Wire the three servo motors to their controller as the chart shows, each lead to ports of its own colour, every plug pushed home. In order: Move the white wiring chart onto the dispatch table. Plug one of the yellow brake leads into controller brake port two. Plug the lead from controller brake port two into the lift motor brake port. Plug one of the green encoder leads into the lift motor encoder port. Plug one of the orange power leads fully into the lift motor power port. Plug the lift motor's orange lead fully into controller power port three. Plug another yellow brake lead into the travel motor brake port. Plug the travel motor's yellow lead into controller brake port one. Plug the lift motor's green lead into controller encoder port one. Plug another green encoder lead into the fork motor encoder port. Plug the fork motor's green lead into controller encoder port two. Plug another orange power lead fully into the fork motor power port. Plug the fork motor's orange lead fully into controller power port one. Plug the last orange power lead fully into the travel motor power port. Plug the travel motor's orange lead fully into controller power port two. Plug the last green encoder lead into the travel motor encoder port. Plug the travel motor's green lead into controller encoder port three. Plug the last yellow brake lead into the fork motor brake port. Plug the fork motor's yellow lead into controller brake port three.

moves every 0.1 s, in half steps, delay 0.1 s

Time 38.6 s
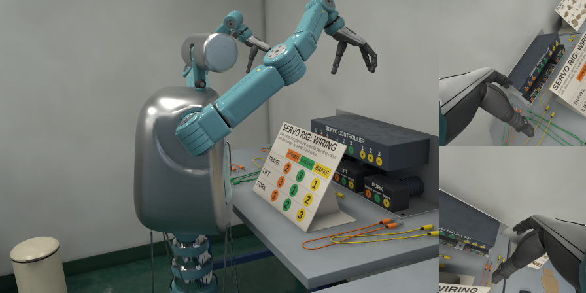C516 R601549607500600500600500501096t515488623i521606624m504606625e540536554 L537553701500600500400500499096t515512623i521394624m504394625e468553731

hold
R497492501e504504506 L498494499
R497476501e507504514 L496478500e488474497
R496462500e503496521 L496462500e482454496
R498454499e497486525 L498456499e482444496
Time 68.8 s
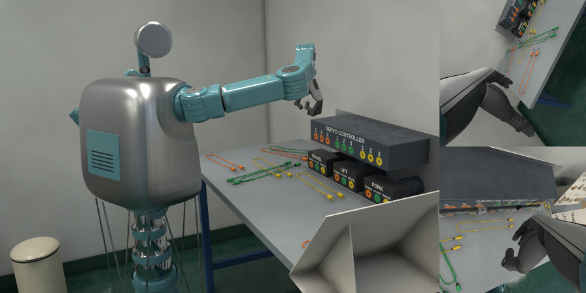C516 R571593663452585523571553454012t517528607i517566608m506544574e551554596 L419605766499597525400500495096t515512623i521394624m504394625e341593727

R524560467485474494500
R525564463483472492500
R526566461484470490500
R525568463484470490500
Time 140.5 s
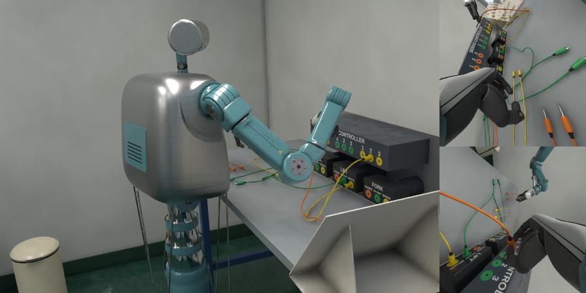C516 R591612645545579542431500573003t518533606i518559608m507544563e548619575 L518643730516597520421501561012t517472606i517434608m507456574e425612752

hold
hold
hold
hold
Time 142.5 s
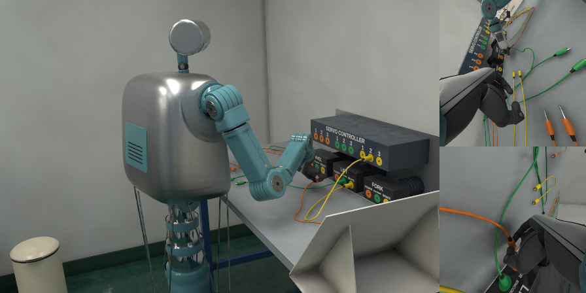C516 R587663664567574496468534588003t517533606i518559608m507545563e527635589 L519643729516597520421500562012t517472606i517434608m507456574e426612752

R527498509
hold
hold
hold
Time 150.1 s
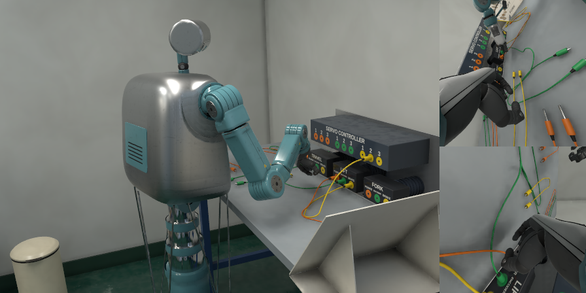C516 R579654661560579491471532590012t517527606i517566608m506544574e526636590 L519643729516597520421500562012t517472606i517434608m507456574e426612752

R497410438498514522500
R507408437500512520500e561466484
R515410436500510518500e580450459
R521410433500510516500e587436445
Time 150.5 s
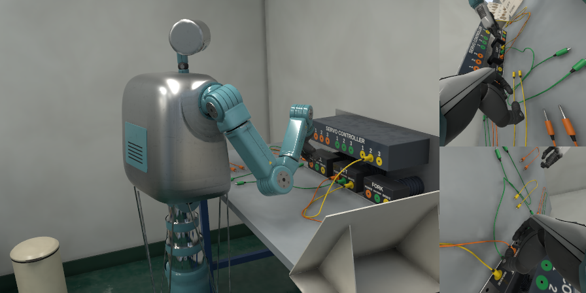C516 R578636648547587486475528593012t517527606i517566608m506544574e533632589 L519643729516597520421500562012t517472606i517434608m507456574e426612752

R527412433499510514500e580428437
R531412432501508512500e569418432
R535414432501508512500e558412425
R537418430503508512500e546408421
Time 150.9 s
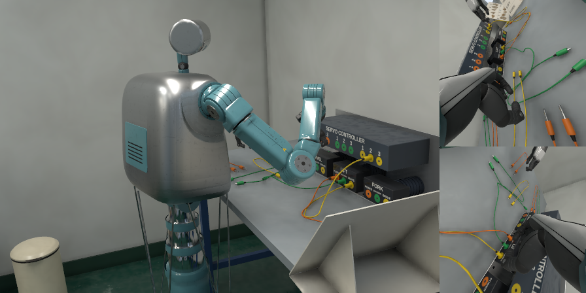C516 R583618634538591484479526594012t517527606i517566608m506544574e550618576 L519643729516597520421500562012t517472606i517434608m507456574e426612752

R539422428503508510500e532406418
R540426425503508510500e517404418
R542430425503508510500e506402421
R546434423503508508500e496404428
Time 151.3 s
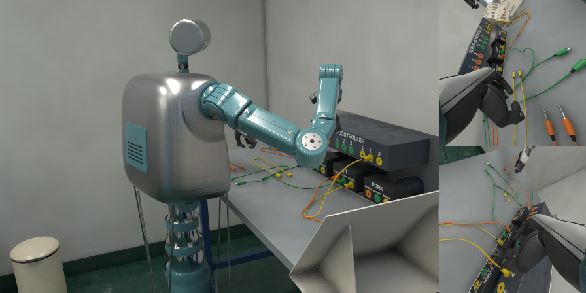C516 R591602619530594484482522596012t517527606i517566608m506544574e557598559 L519643729516597520421500562012t517472606i517434608m507456574e426612752

R550442418505508506500e487414437
R553450416507508505500e485436453
R557466412506508503500
R559482409504508504500
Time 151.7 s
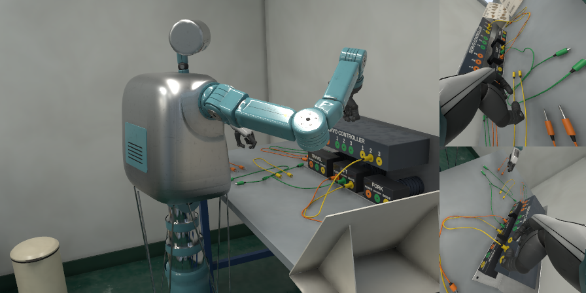C516 R601590601525596486487518598012t517527606i517566608m506544574e555581546 L519643729516597520421500562012t517472606i517434608m507456574e426612752

R559504411506508501500
R559526415506508497500
R552554424506508495500
R546574437505508493500
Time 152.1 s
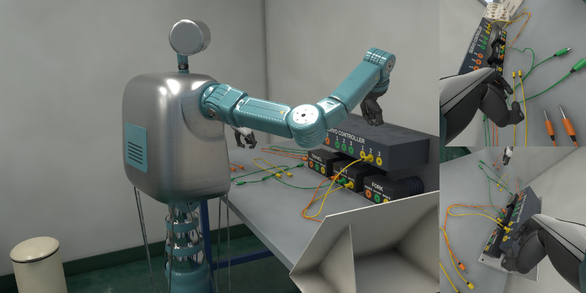C516 R614593583524597490492512599012t517527606i517566608m506544574e552577542 L519643729516597520421500562012t517472606i517434608m507456574e426612752

R537590450505508491500e479544490
R530600461505508489500
R523606469505506487500
R518608476505506487500
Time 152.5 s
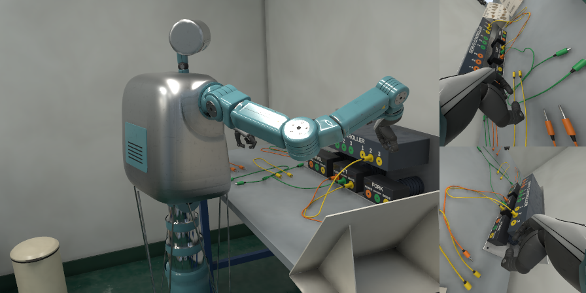C516 R621612573529595493499508600012t517527606i517566608m506544574e547585539 L519643729516597520421500562012t517472606i517434608m507456574e426612752

R512608483504506485500
R507610487504506485500
R503612492504506483500
R504610496504508481500
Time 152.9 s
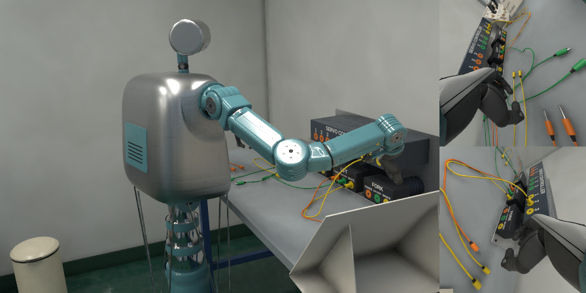C516 R624635569538592495503504600012t517527606i517566608m506544574e541600541 L519643729516597520421500562012t517472606i517434608m507456574e426612752

R502602498504508479500
R498592500504506481500
R498576500
R500556502500500496500
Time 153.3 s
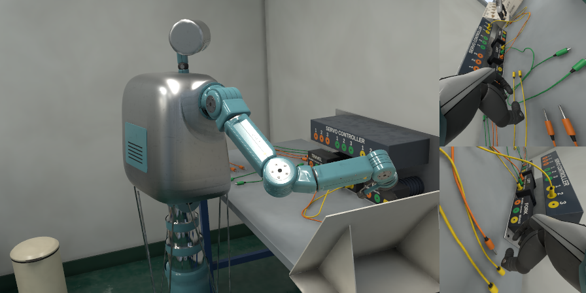C516 R624656569550587496508500600012t517527606i517566608m506544574e532613545 L519643729516597520421500562012t517472606i517434608m507456574e426612752

R502530502
hold
hold
R498500500
R500504500
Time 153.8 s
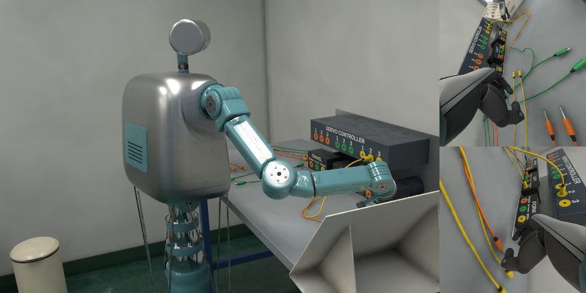C516 R625661569550586496508500600012t517527606i517566608m506544574e531616547 L519643729516597520421500562012t517472606i517434608m507456574e426612752

R500516502500502500500
R501530506
R501534506
R502528502
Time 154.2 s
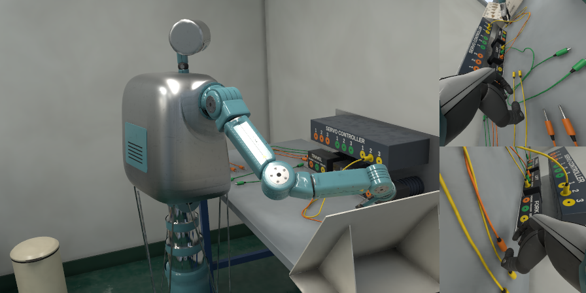C516 R624665570550586496509500600012t517527606i517566608m506544574e531617548 L519643729516597520421500562012t517472606i517434608m507456574e426612752

R500524498
R498520496
R500512496
hold
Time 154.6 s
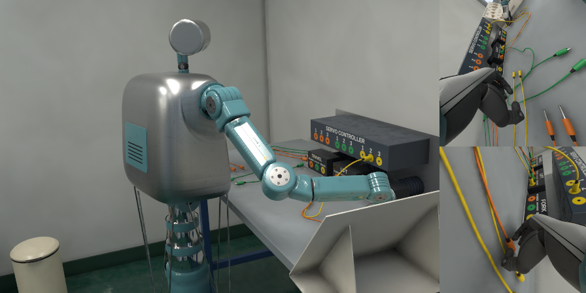C516 R625670570550586496509500600012t517527606i517566608m506544574e532618550 L519643729516597520421500562012t517472606i517434608m507456574e426612752

hold
Rt500502501i500497500
Rt500504501i500495500
Ri501495500
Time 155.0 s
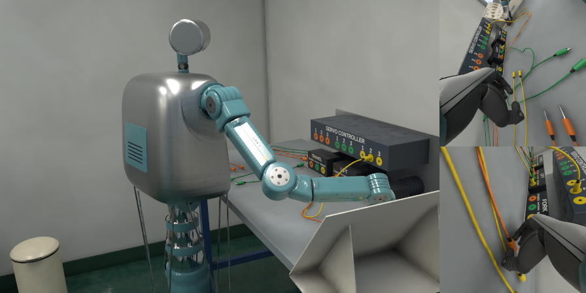C516 R625670569550586496509500600011t517528606i517566608m506544574e532618550 L519643729516597520421500562012t517472606i517434608m507456574e426612752

R500502500t501503500i501495500
Rt501502500i501495500
Rt501502500i500495500
Rt501499500i500498499
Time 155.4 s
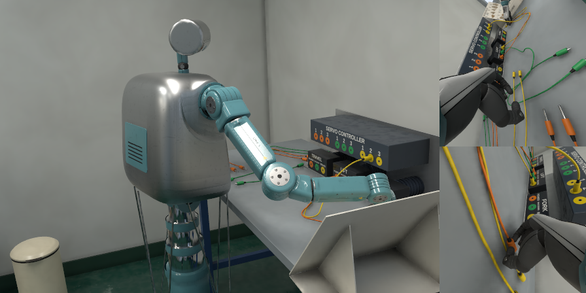C516 R625670569550586495509500600005t517532606i518560608m506544574e532618550 L519643729516597520421500562012t517472606i517434608m507456574e426612752

Rt501503499i500496498m500500499
Rt501504498i501495497m500500497
hold
Rm500500497
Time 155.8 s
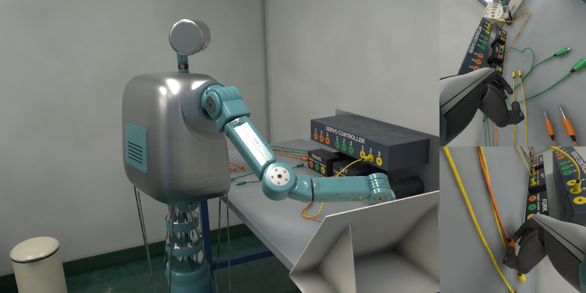C516 R625670569550586495509500600004t517532606i518558608m506544573e532618550 L519643729516597520421500562012t517472606i517434608m507456574e426612752

Rm500500497
Rm500500497
hold
Rm500500497
R500502500500500502500
R500498502
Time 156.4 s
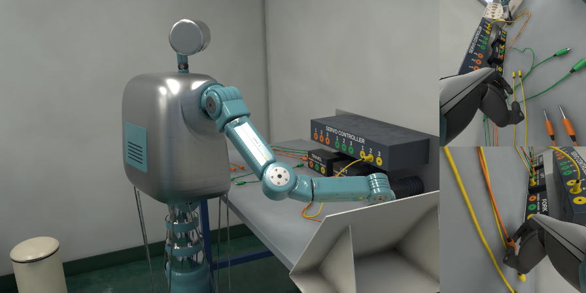C516 R625670569550586495509500600004t517533606i518559608m506544567e532618550 L519643729516597520421500562012t517472606i517434608m507456574e426612752

R500492502m500501498
R500480500
R502472500
R502480500
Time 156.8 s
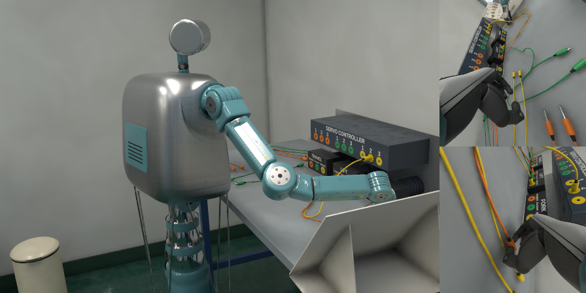C516 R625668569550587495509500600004t518533607i518559608m506545565e532618549 L519643729516597520421500562012t517472606i517434608m507456574e426612752

hold
R500498500
hold
R500494500t500504498i501494497
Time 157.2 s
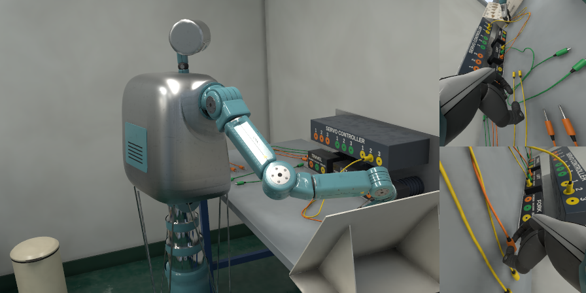C516 R625666569550587496509500600004t518533607i518559608m506545564e532617549 L519643729516597520421500562012t517472606i517434608m507456574e426612752

R500472500500500502500t501508496i502491495
R500442498500498502500t501510495i502489494
R502412498500494502500m500500499
R504394496500492502500i502488494
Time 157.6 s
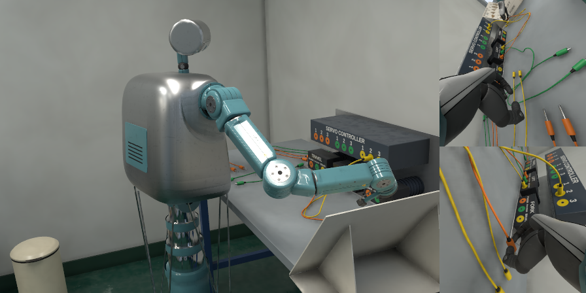C516 R625657569549587496508500600004t518533607i518559608m506545564e532615546 L519643729516597520421500562012t517472606i517434608m507456574e426612752

R506386495500492502500m500500499
R506386499500492502500
R506384503502492502500
R503386508502492502500
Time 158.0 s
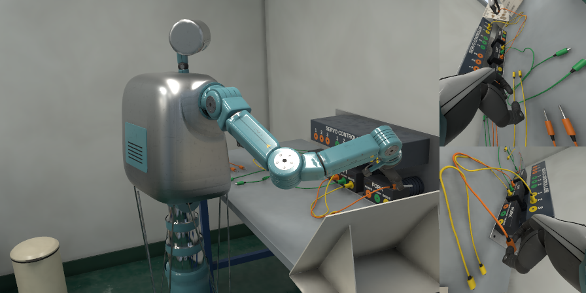C516 R626633569548588499502500600004t518533607i518558609m506545563e536606541 L519643729516597520421500562012t517472606i517434608m507456574e426612752

R500388516500492502500
R497390526500492502500
R491398543500492502500e525440491
R482408560500490502500
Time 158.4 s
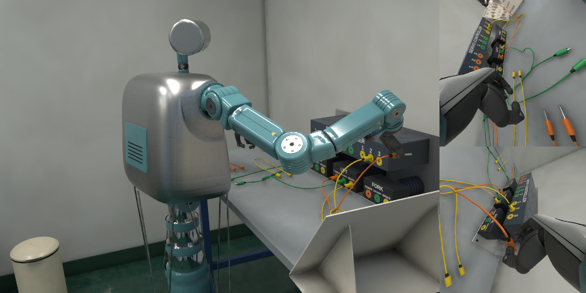C516 R626610573547588502496500600004t518532607i518558609m506545563e542594539 L519643729516597520421500562012t517472606i517434608m507456574e426612752

R474428577500490502500
R467448590500490500500
R462470601502490500500
R459486605502490500500
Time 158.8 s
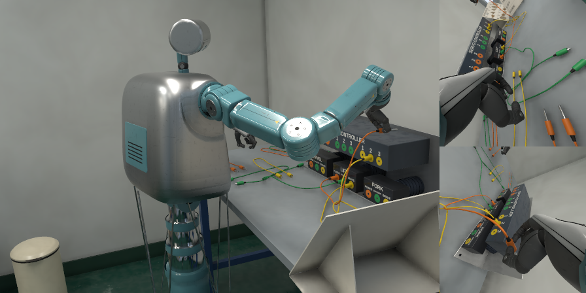C516 R620596590546588504489501599004t518532607i518558609m506545563e546585538 L519643729516597520421500562012t517472606i517434608m507456574e426612752

R457502605502492500500
R455514605502492500500
R455524605502492500500
R455528603502494500500
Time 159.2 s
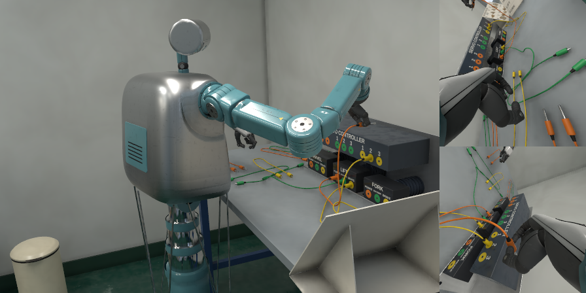C516 R610597612546589507484501599004t518532607i518558609m506545563e549583541 L519643729516597520421500562012t517472606i517434608m507456574e426612752

R455534603504494500500
R454538601502494500500
R456540599502494500500
R456542597502494498500
